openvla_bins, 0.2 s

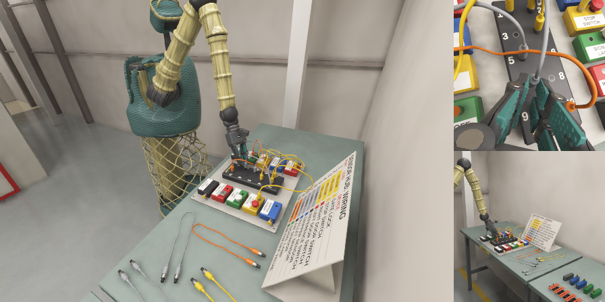R 76 47 1003, 29 95 8, -87 30 -40, 13. Base. Camera 1510, -5 -85 -52

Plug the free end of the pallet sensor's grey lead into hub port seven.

128 132 130 128 128 128 0 128 128 128
